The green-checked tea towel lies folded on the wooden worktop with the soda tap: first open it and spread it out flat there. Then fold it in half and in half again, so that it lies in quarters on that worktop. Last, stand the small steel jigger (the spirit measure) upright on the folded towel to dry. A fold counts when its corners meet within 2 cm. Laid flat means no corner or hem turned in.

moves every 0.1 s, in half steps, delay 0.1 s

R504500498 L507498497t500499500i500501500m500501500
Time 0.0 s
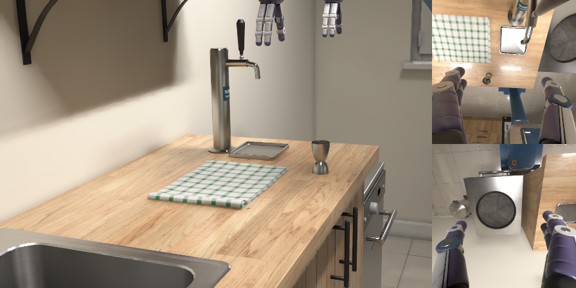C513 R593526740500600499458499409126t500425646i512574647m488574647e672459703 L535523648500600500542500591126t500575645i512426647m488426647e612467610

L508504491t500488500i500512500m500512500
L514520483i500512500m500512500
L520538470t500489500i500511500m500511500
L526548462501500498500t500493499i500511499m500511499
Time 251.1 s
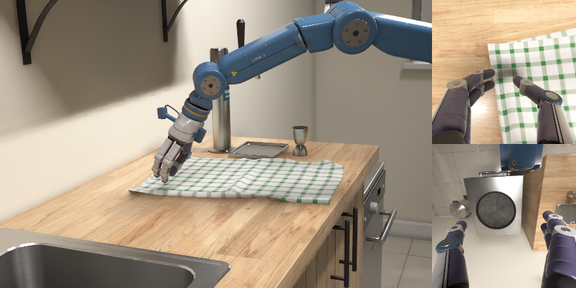C513 R593526740500600499458499409126t500425646i512574647m488574647e672459703 L467592581456589512545511589031t500524645i512477647m488476647e573513574

L516498491498500499500
hold
hold
L519508501499498497500
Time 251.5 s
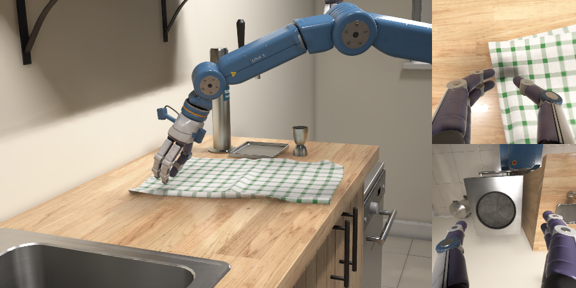C513 R593526740500600499458499409126t500425646i512574647m488574647e672459703 L467592581457590511547511588031t500524645i512477647m488476647e573513574

L520520506
L520528506499498497500
L519528501499500497500
L518524498
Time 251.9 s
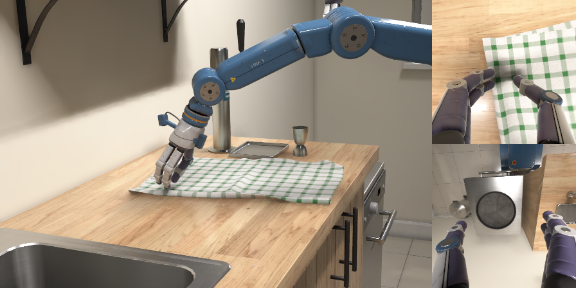C513 R593526740500600499458499409126t500425646i512574647m488574647e672459703 L468597582459591511546510588031t500524645i512477647m488476647e573515575

L519518496
L518510495
L518502495498498499500
hold
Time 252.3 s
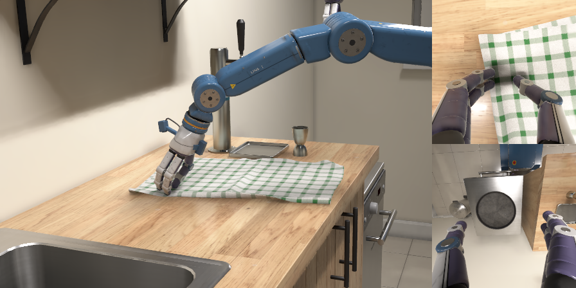C513 R593526740500600499458499409126t500425646i512574647m488574647e672459703 L468600582459591512547510588031t500524645i512477647m488476647e572518576

hold
Lt500501500
hold
Lt500496500i500505500m500505500
L519502493498500499500
L519502493497502501500i500505500m500505500
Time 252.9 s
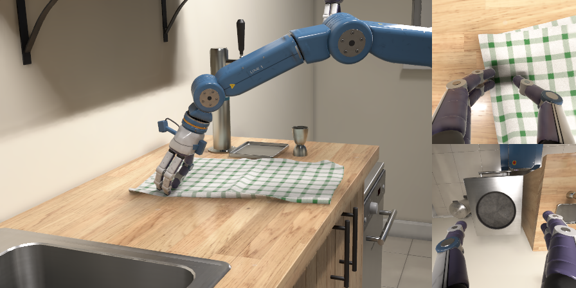C513 R593526740500600499458499409126t500425646i512574647m488574647e672459703 L468600583460591511547510588030t500524645i512477647m488477647e572518576

L519504496497504501500t500495500i500505500m500505500
L519504496496506499500i500505500m500506500
L519504496496510499500t500495500i500505500
L519504496494512501500t500495500i500505500m500506500
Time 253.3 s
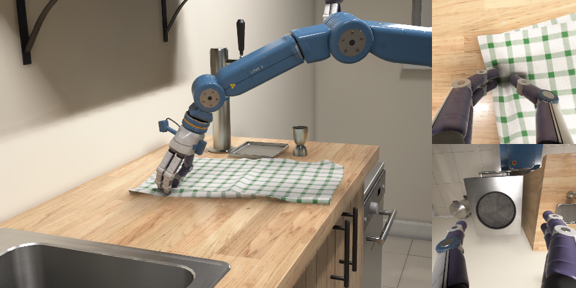C513 R593526740500600499458499409126t500425646i512574647m488574647e672459703 L468600582459591511550512586019t500518645i512484647m488481647e572518576

L519504496494512501500t500495500i500505500m500506500
L519504496493512500500t500495500i500505500m500506500
L519504496493512500500t500495500i500505500m500506500
L519502496492510502500t500495500i500505500m500507499
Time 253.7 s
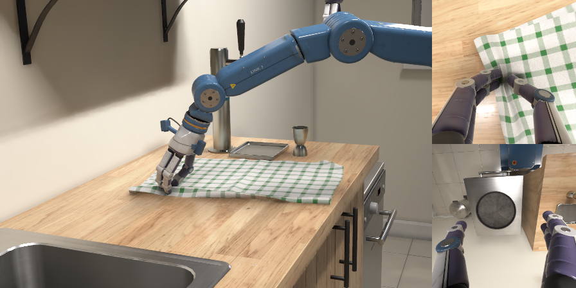C513 R593526740500600499458499409126t500425646i512574647m488574647e672459703 L468600582459591511557516580008t500513646i512489647m488486647e572518576

L519502496493506503500t500495500i500506500m500507499
L517500497495500504500t500494500i500506500m500507499
L515500496496498502500t500494500i500506500m500506500
L513502495497498501500t500493499m500507499
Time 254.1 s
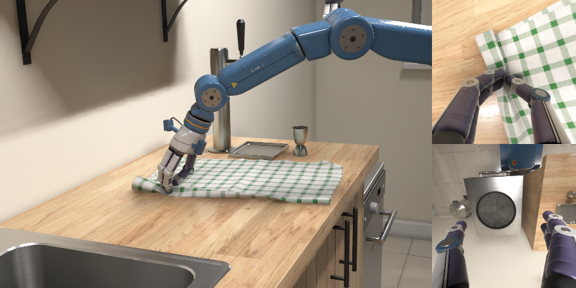C513 R593526740500600499458499409126t500425646i512574647m488574647e672459703 L468599583457590509561521576000t500509646i512494647m488491647e572516576

Lt500498499m500508499
Lt500490496i500508497m500508497
Lt500481491i500515493m500514493
Lt500473485i500520489m500520489
Lt500472484i500522488m500521489
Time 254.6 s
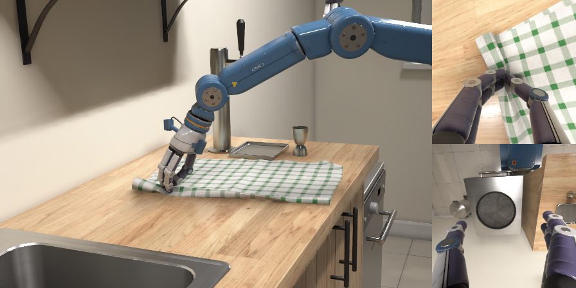C513 R593526740500600499458499409126t500425646i512574647m488574647e672459703 L468599583456590508561523576000t500509647i512495648m488495648e572515576

hold
Lt500472484
L516502494
L516496494500496500500
L514488493501494498500
L514480490501492498500
L514476490501490498500i500512493
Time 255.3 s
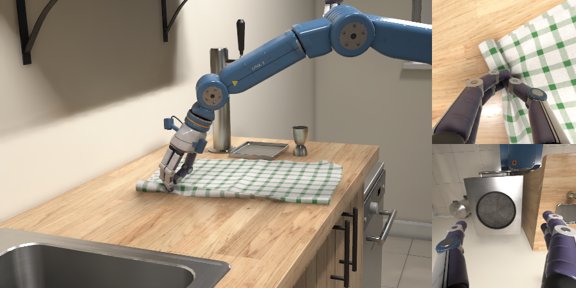C513 R593526740500600499458499409126t500425646i512574647m488574647e672459703 L468598583456590508559522577000t500504646i512504644m488495647e573514576

L512472489501488498500
L512472489501486498500
L513474487498484496500
L513476487496482495500
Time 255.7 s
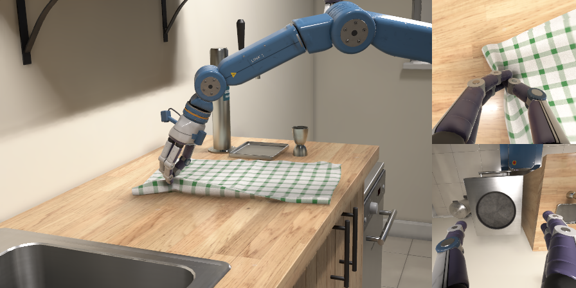C513 R593526740500600499458499409126t500425646i512574647m488574647e672459703 L467593582457590506554520582000t500504646i512506643m488495647e573512576

L515482488496482495500
L517486490495484497500
L518492491
hold
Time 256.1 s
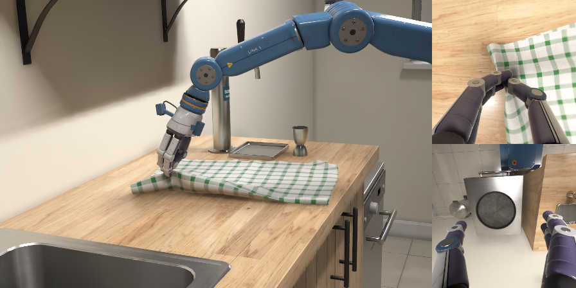C513 R593526740500600499458499409126t500425646i512574647m488574647e672459703 L466589580459591500545521587000t500504646i512506643m488495647e573512578

hold
hold
L517504490500496500500
L514506486502492501500
L515508481503488502500
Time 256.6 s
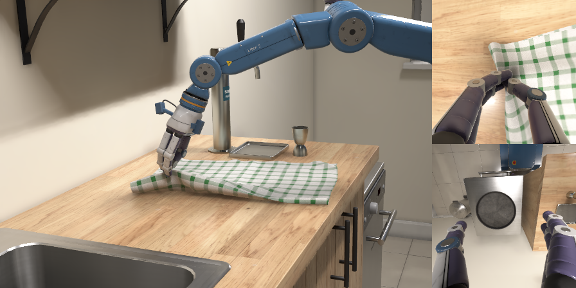C513 R593526740500600499458499409126t500425646i512574647m488574647e672459703 L466589579459591499543521588000t500504646i512506643m488495647e573513578

L513508480502488504500
L512510479502488504500
L513512480502488504500
L514512483502488504500
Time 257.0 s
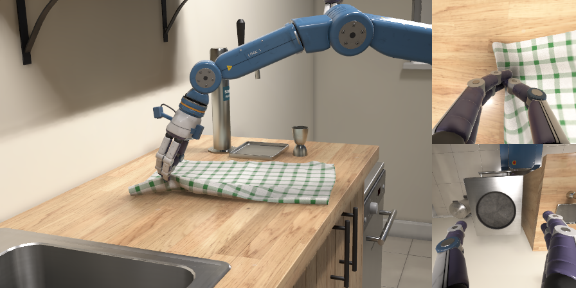C513 R593526740500600499458499409126t500425646i512574647m488574647e672459703 L465591577457590498536520591000t500504646i512506643m488495647e573514577

L513512485499488504500
L513512485499490504500
L514514486502490504500
L514512486502490504500
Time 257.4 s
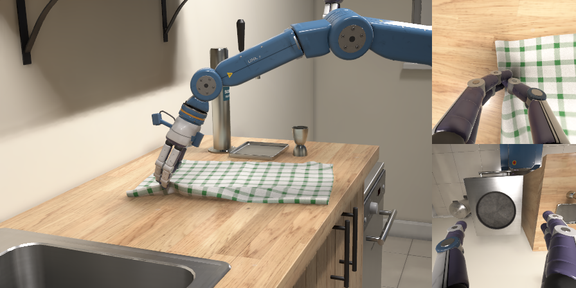C513 R593526740500600499458499409126t500425646i512574647m488574647e672459703 L464594574455589496529519594000t500504646i512506643m488495647e572516577

L515508488
L516502491499496502500
hold
L516496494500498500500
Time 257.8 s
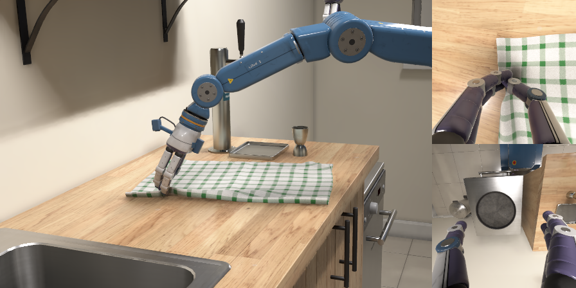C513 R593526740500600499458499409126t500425646i512574647m488574647e672459703 L464597573454588495525518595000t500504646i512506643m488495647e572518576

hold
hold
L521496495
hold
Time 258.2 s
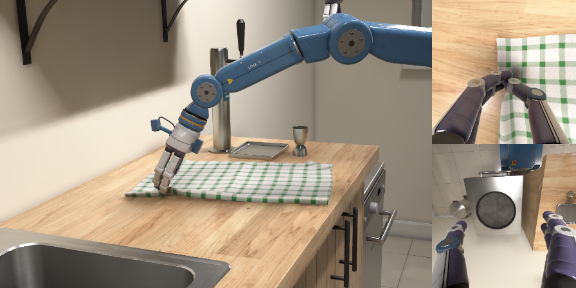C513 R593526740500600499458499409126t500425646i512574647m488574647e672459703 L464597573454589496525518595000t500504646i512506643m488495647e572519576

hold
hold
L518502495500498500500
L518506498
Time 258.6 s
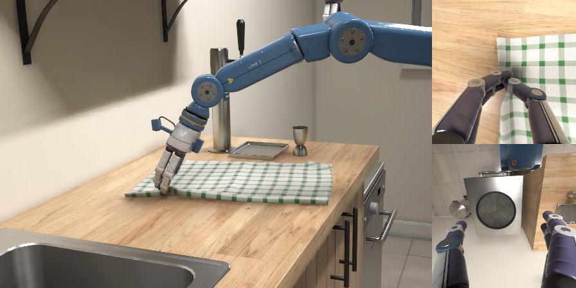C513 R593526740500600499458499409126t500425646i512574647m488574647e672459703 L464597573454588496525518595000t500504646i512506643m488495647e572518576

L519508503503500499500
L522506507
L522502510501500498500
L522500510499498497500
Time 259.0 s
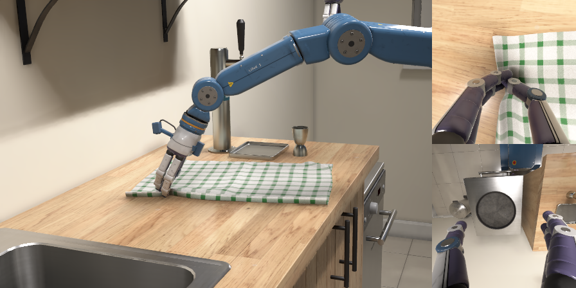C513 R593526740500600499458499409126t500425646i512574647m488574647e672459703 L464599575454589497525516595000t500503645i512506643m488495647e572519577

L522502510
L522502507499498497500
L522502503
hold
